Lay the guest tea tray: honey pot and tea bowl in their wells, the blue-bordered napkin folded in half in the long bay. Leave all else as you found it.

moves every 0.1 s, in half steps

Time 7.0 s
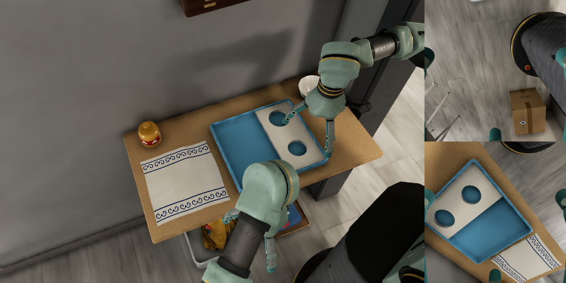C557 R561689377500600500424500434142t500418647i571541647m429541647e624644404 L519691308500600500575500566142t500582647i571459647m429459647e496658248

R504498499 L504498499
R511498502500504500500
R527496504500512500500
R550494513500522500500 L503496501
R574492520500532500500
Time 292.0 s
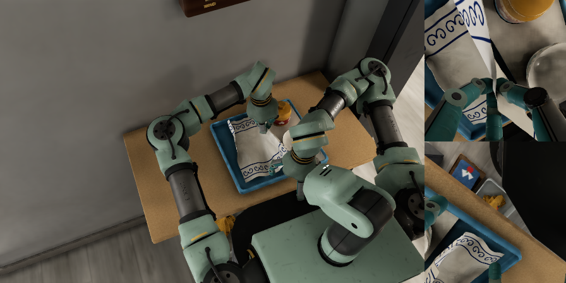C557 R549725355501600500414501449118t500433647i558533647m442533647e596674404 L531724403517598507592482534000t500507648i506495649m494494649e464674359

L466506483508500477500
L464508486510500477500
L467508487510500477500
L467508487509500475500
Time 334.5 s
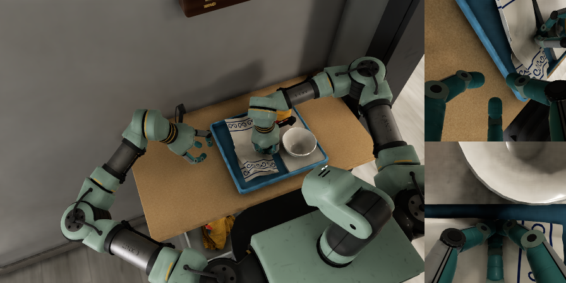C557 R534746395513599505484507402000t500494647i505503649m495503649e595673403 L482724385554582520577442529030t500523646i520489647m481489646e417694315

hold
hold
hold
hold
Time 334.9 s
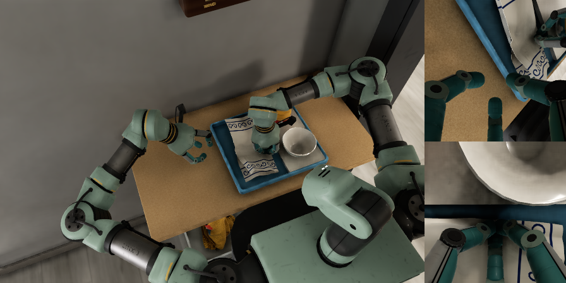C557 R534746395513599505484507402000t500494647i505503649m495503649e595673404 L482724385554582519577442529030t500523646i520489647m481489646e417694315

R504504500
R504506499
R504508499
hold
hold
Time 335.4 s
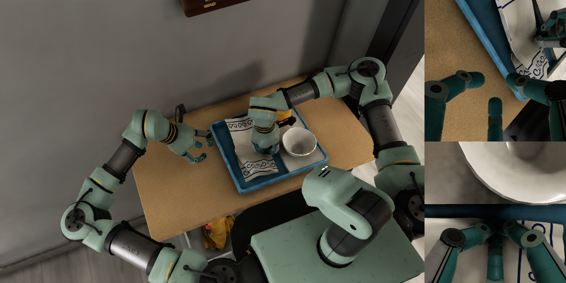C557 R534746395512599505484507402000t500494647i505503649m495503649e595673404 L482724385554582520577442529030t500523646i520489647m481489646e417694315

R504508500
hold
hold
hold
R506510500
hold
R506508500
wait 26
R504498499
R504484499
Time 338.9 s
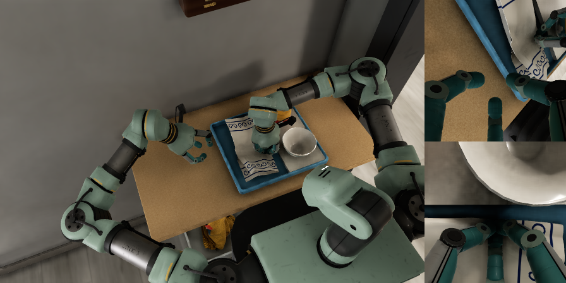C557 R535746395513599505484507402000t500494647i505503649m495503649e595673404 L482724385554582519577442529030t500523646i520489647m481489646e417694315

R504466499
R505446496500502500500i478487485
R508438486501506502500t500511494i484491489m516491489
R509438475501512502500t500505497i493496495m507496495
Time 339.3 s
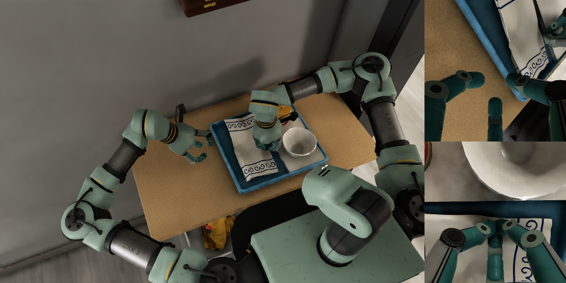C557 R535738395512599505482507402000t500493648i506503649m495503649e596669403 L483724385554582519577442529030t500523646i520489647m481489646e417694315

R513442461500520504500t500492499i507504498m493504498
R515446449500526506500t500498499i501501498m499501498
R520452441499530509500t500492499i507504498m493504498
R523460437499534509500t500498500i503502500m497502500
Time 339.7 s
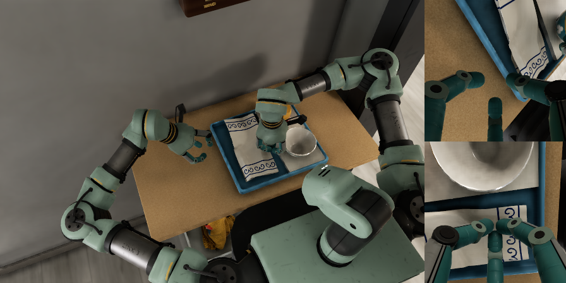C557 R537730387509599503468506405007t500488646i509505646m491505646e599665402 L482724385554582519577442529030t500523646i520489647m481489646e417694315

R525468439499534509500t500490500i510506500m490506500
R524476441500536506500t500497500i504502500m496502500
R521480443500534506500t500489500i510506500m490506500
R519484443500536504500t500497500i503502500m497502500
